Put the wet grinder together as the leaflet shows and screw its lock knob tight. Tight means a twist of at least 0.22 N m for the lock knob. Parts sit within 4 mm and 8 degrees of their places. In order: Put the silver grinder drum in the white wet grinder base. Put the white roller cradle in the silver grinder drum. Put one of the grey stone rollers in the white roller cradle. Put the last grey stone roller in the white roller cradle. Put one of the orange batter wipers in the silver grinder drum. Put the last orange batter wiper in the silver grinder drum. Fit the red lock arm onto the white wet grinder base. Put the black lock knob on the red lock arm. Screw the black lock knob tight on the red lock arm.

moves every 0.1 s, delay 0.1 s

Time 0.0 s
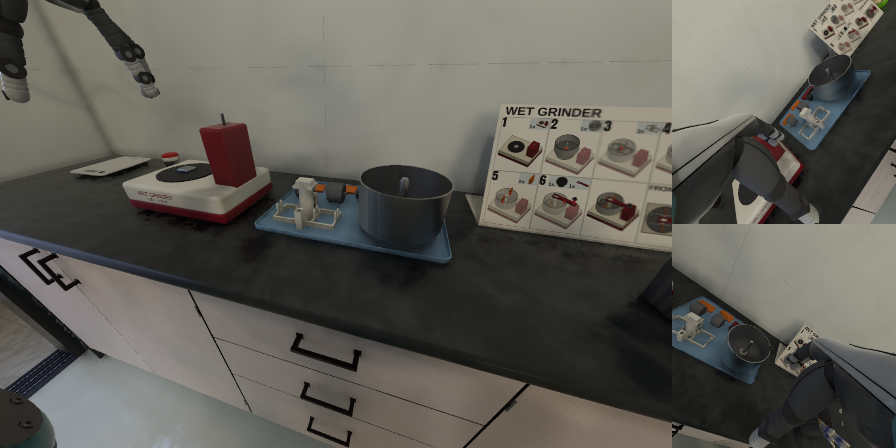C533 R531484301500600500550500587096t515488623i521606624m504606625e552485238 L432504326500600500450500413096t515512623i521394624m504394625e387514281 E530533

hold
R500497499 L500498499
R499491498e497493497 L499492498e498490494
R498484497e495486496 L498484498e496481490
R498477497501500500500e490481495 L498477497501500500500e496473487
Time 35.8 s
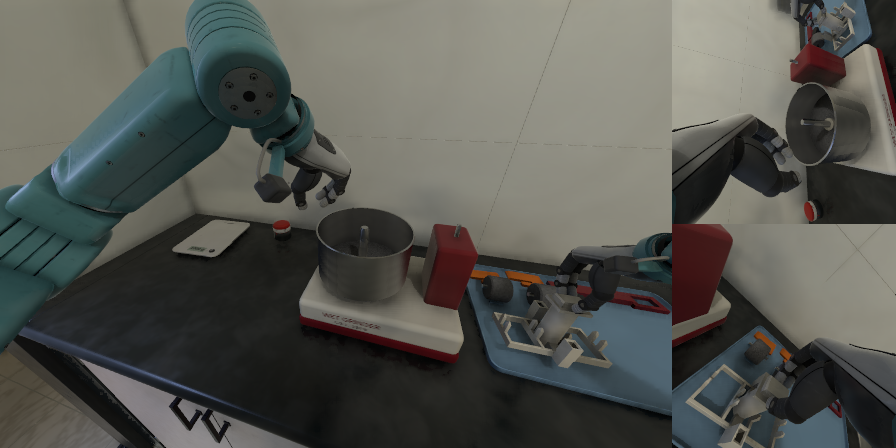C530 R610578323500600500526500596023t515526624i521563625m504566625e640546236 L492541336472586542417500445021t515471624i521435625m505435625e427534297 E500529

R488436505t501509498i499493498m500498499 L457530492480500488500
R488434504t501510498i499491497m500497499 L459529492480501488500
R487432503t502511497i500490497m500497499e486474532 L463527493482500489500
R486432503t502512497e483468531 L469523494486500491500
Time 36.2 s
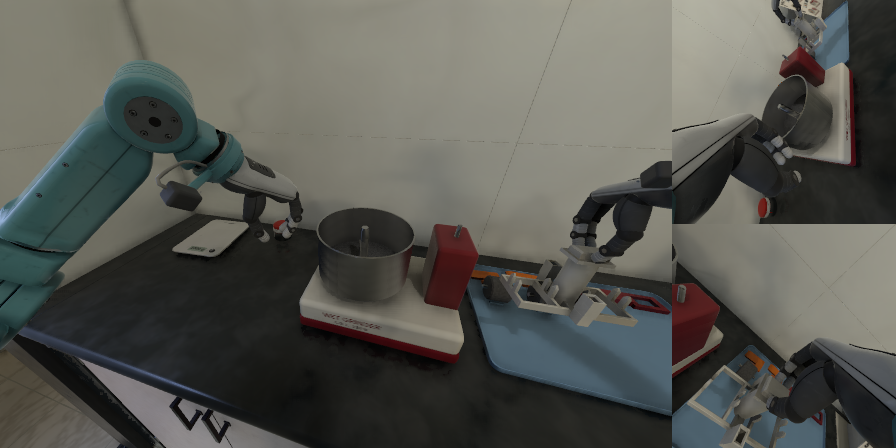C530 R605550325500600500526500596022t515527624i521563625m504565624e637539248 L476554332489598517416500446021t515471624i521435625m505435625e410548291 E500529

R484434505t502514497i500490497m500497500e479465531 L476519496489500493500
R477440509t502515496i499489496e474463531 L483514497492500495500
R468447513t502516496i499488496m500496499e469456525 L489510498494500497500
R456459516t502517496i499486496m501495499e466455519 L494506499
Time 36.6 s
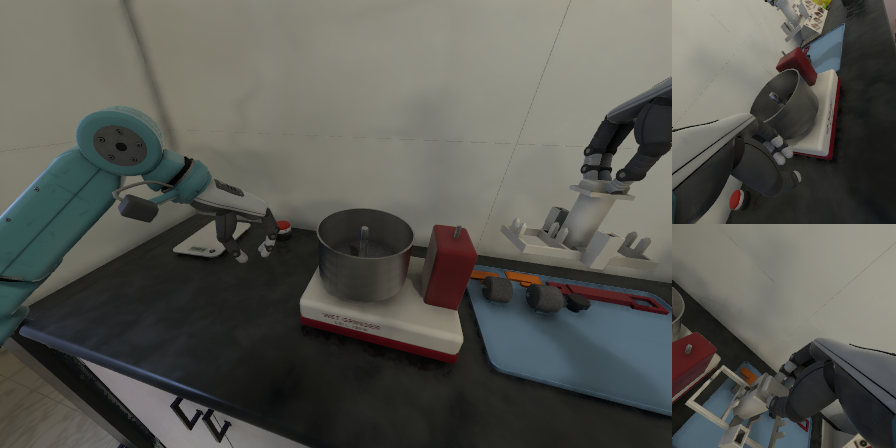C530 R596524328500600500526500597021t515527624i521563625m504565625e628525261 L467562329499600502416500445021t515471624i521435625m505435625e400556285 E500529

R446473519t502518495m501495498e463460518
R438487520t502519494i499485495e461470521
R435497520e460480524 L500500500499500500500
R434503520t503521493i499484494m500495498e458487526
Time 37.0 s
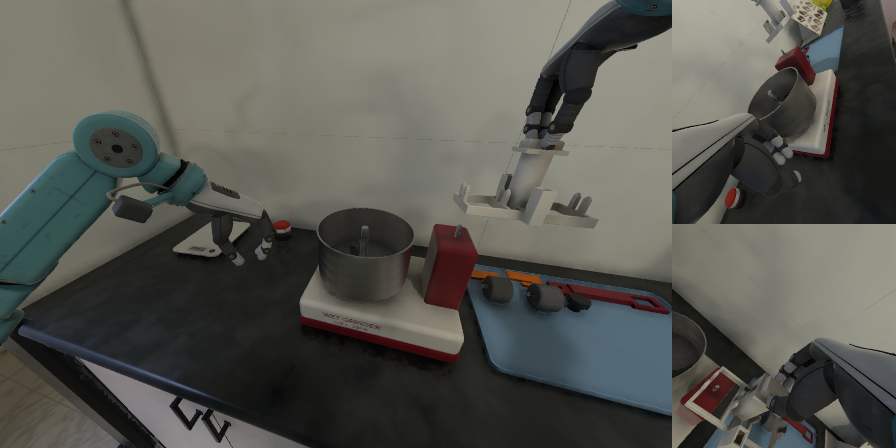C530 R572513335500600500526500596020t515528624i521562626m505564625e612508270 L466562329499600500416500446021t515471624i521435625m505435625e399557284 E500529

R436508520e457491525 L500500500500500500500
R438512520t503522493i500483493m500494498e457495523
R440517520t503524492i499481493m500493498e456499521
R444521519t501512496i500492498m500495499e458503519
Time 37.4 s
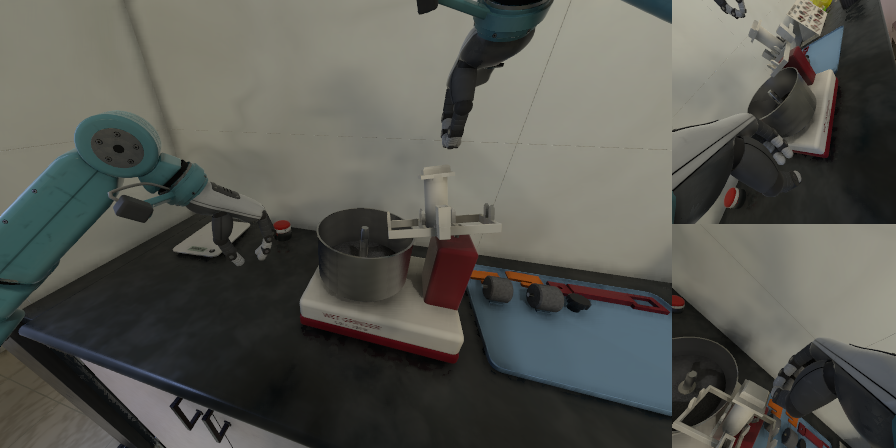C530 R545517343500600500526500596000t517542620i521551622m505559623e593504280 L466562329499600500416499446021t515471624i521435625m505435625e399557284 E500529

R451523519t501512496i499492497e462506516
R514494495500500500500t499492504i501504503m500501503e511499495 L500500500
R534485487t499494504i500502502m500501503
Rt499496503i501501502m500499502
